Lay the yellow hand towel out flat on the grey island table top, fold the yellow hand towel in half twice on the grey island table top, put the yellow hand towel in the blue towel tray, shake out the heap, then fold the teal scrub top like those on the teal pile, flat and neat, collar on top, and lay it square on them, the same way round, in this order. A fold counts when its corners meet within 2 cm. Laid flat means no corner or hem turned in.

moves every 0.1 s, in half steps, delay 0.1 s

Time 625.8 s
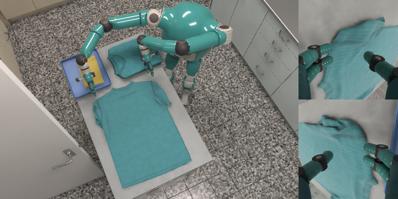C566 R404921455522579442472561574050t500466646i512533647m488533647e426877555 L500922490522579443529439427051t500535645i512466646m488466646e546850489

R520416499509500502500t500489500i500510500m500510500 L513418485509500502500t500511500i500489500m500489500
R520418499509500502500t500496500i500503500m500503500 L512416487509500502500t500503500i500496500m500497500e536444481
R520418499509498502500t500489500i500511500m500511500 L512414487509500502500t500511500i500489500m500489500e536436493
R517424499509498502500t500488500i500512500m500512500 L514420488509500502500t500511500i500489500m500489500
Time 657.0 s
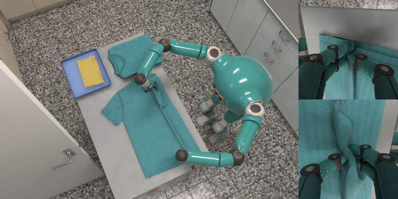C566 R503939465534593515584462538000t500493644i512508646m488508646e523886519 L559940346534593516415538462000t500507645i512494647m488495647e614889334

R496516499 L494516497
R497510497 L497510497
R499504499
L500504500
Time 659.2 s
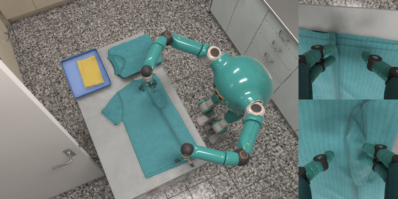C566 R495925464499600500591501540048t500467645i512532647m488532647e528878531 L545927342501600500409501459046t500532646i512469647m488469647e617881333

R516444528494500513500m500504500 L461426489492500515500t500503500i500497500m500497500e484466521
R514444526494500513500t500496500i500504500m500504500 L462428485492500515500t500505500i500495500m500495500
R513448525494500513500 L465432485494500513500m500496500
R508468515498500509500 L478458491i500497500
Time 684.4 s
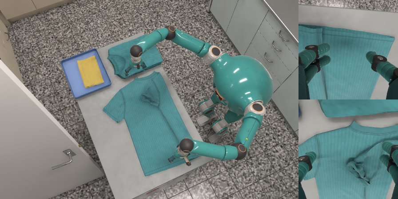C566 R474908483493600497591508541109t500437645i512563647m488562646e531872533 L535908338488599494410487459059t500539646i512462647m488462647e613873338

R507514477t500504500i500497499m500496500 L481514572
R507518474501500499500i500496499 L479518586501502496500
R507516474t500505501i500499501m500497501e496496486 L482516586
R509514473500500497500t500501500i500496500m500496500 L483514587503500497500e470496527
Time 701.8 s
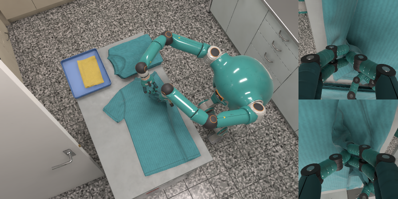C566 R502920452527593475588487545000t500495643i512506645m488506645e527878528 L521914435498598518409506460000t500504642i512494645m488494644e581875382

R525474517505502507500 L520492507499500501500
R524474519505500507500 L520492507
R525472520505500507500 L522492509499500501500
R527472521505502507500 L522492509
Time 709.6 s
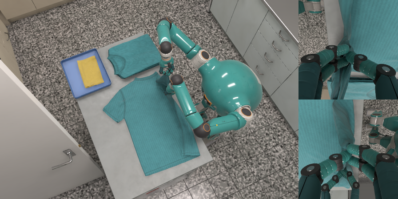C566 R525890469507598484591501541000t500495643i512506645m488506645e524867545 L531902441494599516409501459000t500504642i512494645m488494644e566865367

hold
R493514496501500499500 L499510499501500499500
R484528494501500496500 L496520499501500496500
R478536491503498494500 L493524496503502494500
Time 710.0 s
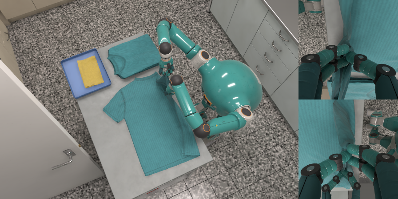C566 R523893468508599485591499541000t500495643i512506645m488506645e523868545 L530904441495599516409502459000t500504642i512494645m488494644e566867367

R477534493503498494500 L493522496503502494500
R477532493503500494500 L493522496503500494500
R477532493503500494500 L493524496503500494500
R478532491503500494500 L493526496503500494500
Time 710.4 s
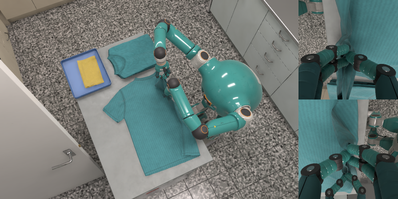C566 R519900467512598486591495542000t500495643i512506645m488506645e522869544 L529909440499598518409506460000t500504642i512494645m488494644e565870366

R478532491503500494500 L494524497503502494500
R478532494503498494500 L494524497504502496500
R478532494503498494500 L494524497504500496500
R477532493501500496500 L493524496501500496500
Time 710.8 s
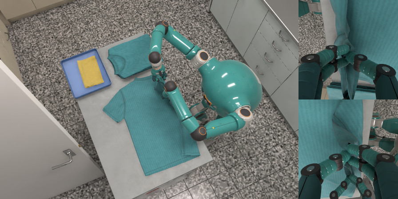C566 R514907465517598489590489543000t500495643i512506645m488506645e519872542 L528915440504598521409512461000t500504642i512494645m488494644e563875365

R475532491501500496500 L491522498501500496500
R475532491503500494500 L487524494503502494500e496516499
R474532490504498493500 L481524491504502493500
R471532487504498493500 L478524491504502493500
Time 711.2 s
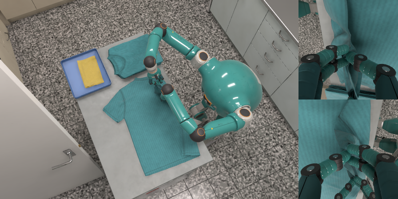C566 R509914463522597491589484543000t500495643i512506645m488506645e516874539 L525920438508597522409516462000t500504642i512494645m488494644e562879365

R470532486503498494500 L480524493504500493500
R471532487503500494500e486504477 L480524493504500493500
R470532489503500494500 L480524490503502494500
R470530489503498494500 L480526490503502494500
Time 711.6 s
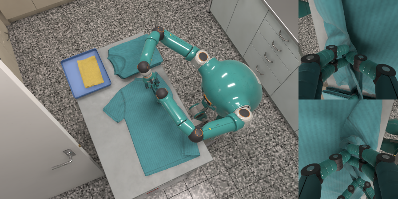C566 R502921460527596493588478543000t500495643i512506645m488506645e513876534 L521925436513596525410522464000t500504642i512494645m488494644e560884366

R468530487503498494500 L480524493503502494500
R470534489504498493500 L480524493502502491500e494512513
R470534489504498493500 L478524491502500491500
R470534489503500494500 L478526491503500494500
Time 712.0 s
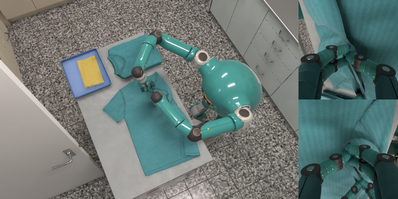C566 R496928458532595496585472544000t500495643i512506645m488506645e509878527 L516930435519594527411528465000t500504642i512494645m488494644e559887369

R471534490503500494500 L480528490503502494500
R470532489503498494500 L480524493504502493500
R471530490503498494500 L481522494503502494500
R481520494503500497500 L488514495
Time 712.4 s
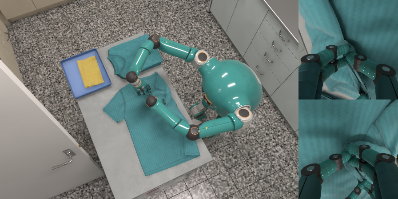C566 R490934456537593498584468544000t500495643i512506645m488506645e506881523 L512935433524593529412533467000t500504642i512494645m488494644e558891371

L496506499500500500500
hold
L500500500
hold
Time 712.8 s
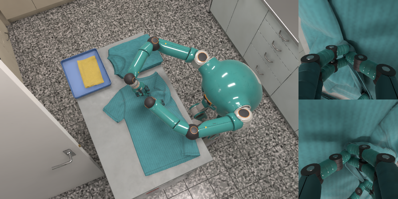C566 R489936455537593499584467544000t500495643i512506645m488506645e505882520 L511936433524593529412533467000t500504642i512494645m488494644e557892372

hold
R496504499 L497508497
R490508499 L494514495501500499500
R487510499500498497500 L493518493
R489510501 L491518495
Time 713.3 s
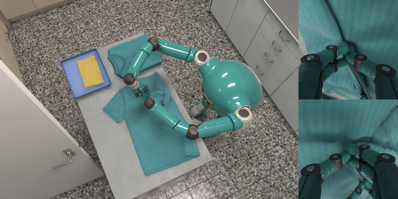C566 R487937455538593499583466544000t500495643i512506645m488506645e505883519 L510939432525592529412534467000t500504642i512494645m488494644e557894372

R489510501500500500500 L491520495
R489508501 L491518495
R492504500 L494512497499500499500
hold
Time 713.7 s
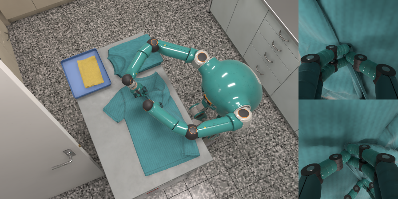C566 R485939455538592499583466544000t500495643i512506645m488506645e504884518 L509942431525592529412535467000t500504642i512494645m488494644e557895374

hold
hold
R500500500
hold
L500498500499500504500t500492497i500508497m500506498
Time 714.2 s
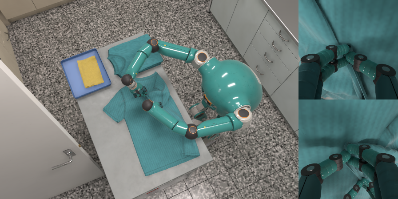C566 R485939455538592499583466544000t500495643i512506645m488506645e504884518 L509942431525592529412535467000t500504642i512494645m488494644e557895374

L499496499498498509500t500499500i500502499m500501500
L494494497496498513500t500512503i500491502m500490502
L493494499494498513500t500517503i500487502m500486502
L491492498494498513500m500488502e505480488
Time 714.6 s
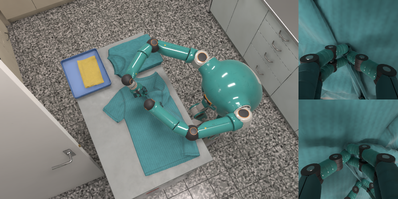C566 R485939455538593499583466544000t500495643i512506645m488506645e504884518 L508941431518595526410526465009t500513645i512487646m488487646e557894371

L488488492494496516500t500512501i500489501m500488501
L485486489492496517500t500505500i500494500m500494500
L485484489492496517500t500508500i500491500m500491500
L493480493492498515500i500494500m500494500
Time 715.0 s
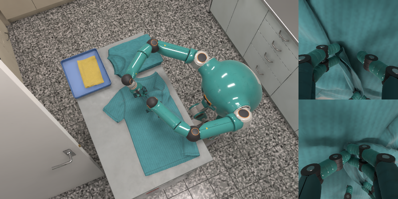C566 R485939455538593499583466544000t500495643i512506645m488506645e504885518 L505939429505598521409513461031t500525646i512477647m488476647e559889369

L498462496489498512500t500512500i500488500m500488500
L506450500486498509500t500505500i500494500m500495500
L511448499486498509500t500511500i500488500m500489500
L514450505489498506500t500505500i500495500m500495500
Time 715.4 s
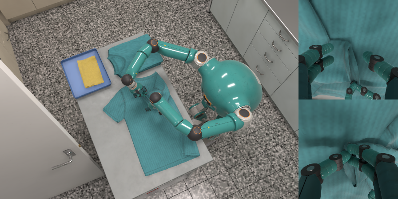C566 R485939455538593499583466544000t500495643i512506645m488506645e504885518 L505930428497599512409502459050t500534646i512467647m488467647e560882369

L522448514494500503500t500512500i500488500m500488500e508458510
L527448524t500505500i500495500m500495500
L525448526t500511500i500488500m500488500
L525450526t500505499i500495499m500494499
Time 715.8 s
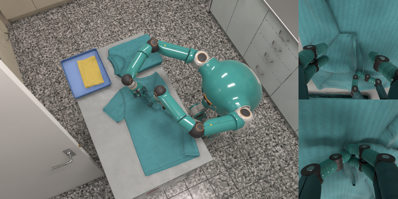C566 R485939455538593499583466544000t500495643i512506645m488506645e504885518 L510918432495599510409500459070t500544646i512457647m488457647e561874371

L527448524t500512499i500488499m500487499
L528448526t500506500i500494500m500494500
L528450526t500513500i500487500m500487500
L521462522t500511500i500489500m500489500
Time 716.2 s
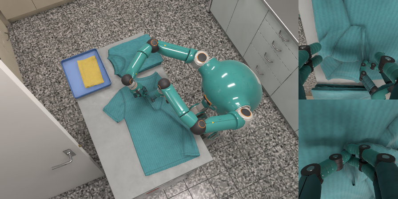C566 R485939455538592499583466544000t500495643i512506645m488506645e504885518 L516907437495599510409500459092t500555646i512446647m488446647e563868374

L510482509
hold
L499500499
hold
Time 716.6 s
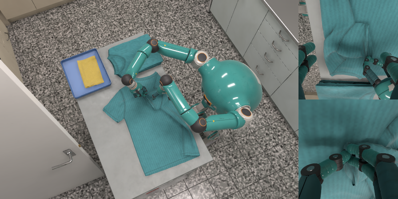C566 R485939455538593499583466544000t500495643i512506645m488506645e504885518 L517905439496599510409500459109t500563645i512438647m488437647e563867375

R500502500499500501500
R500510500496502507500
R501514501494504513500t500511495
R501508501494502513500t500505497i500496498m500496498
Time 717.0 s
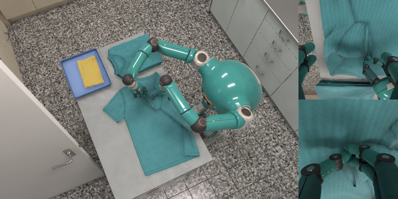C566 R485941455533594496585472544000t500495643i512506645m488506645e505885521 L517905439496599510409500459109t500564645i512438647m488437647e563867375

R501500501496502510500t500496501i500504501m500503501
R500498500498502509500t500484503i500514502m500514502
R500494500496502507500t500489503i500509502m500509502 L497502500t500494500i500504500m500505500
R500488503493502507500t500484502i500513501m500514501 L486512504
